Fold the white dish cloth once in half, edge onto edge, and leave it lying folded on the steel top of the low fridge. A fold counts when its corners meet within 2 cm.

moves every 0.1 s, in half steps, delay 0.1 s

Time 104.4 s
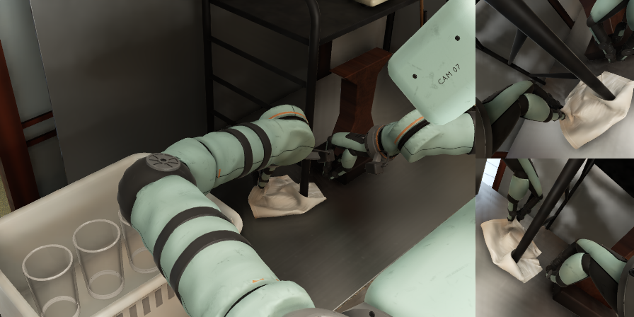C537 R538681483467594508440473575000t511533603i516541605m505536558e642643460 L507676472491599506528509404000t512467606i518457606m504459606e475616387

hold
R498496499503498500500
R490498503504496501500
R480498507509494502500
R466498512513492502500
R456498514515490504500
R455500516515488504500
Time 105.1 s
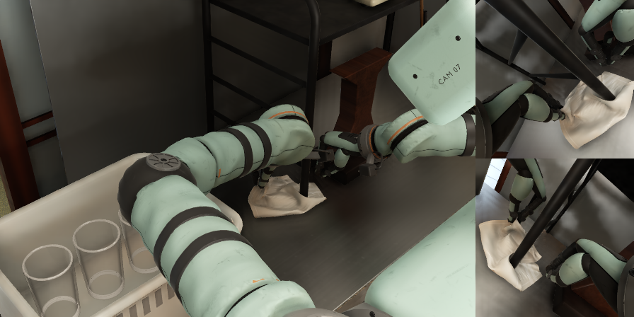C537 R532681486465593513436466569000t511533603i516541605m505536558e636648461 L507676472491599506528509404000t512467606i518457606m504459606e475616387

R457502517515488504500
R461504515513492502500
R468506513510494503500
R476504509509494502500
R482502504
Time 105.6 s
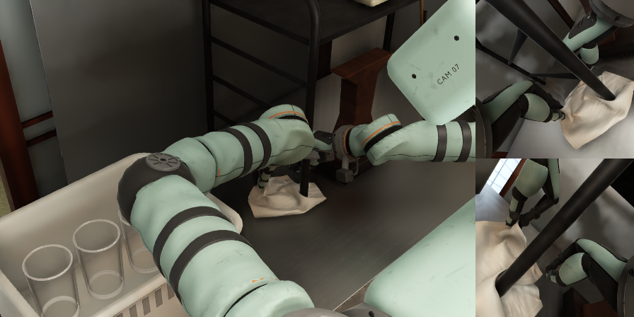C537 R522683491462590520432458560000t511533603i516541605m505536558e629652463 L507676472491599506528509404000t512467606i518457606m504459606e475616387

R490500500
R498498499
hold
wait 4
R501494498
hold
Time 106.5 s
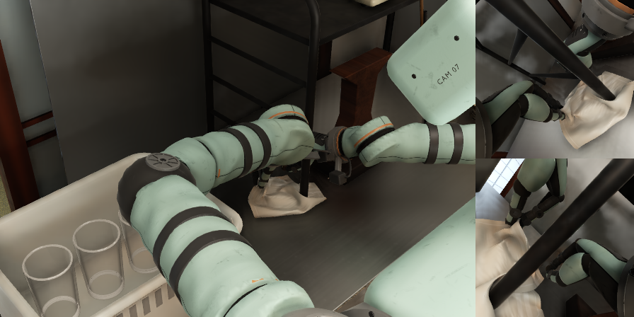C537 R520684492461590521431456558000t511533603i516541605m505536558e627653463 L507676472491599506528509404000t512467606i518457606m504459606e475616387

hold
hold
R500502497
R495510496502500501500
R495512496
R498512496
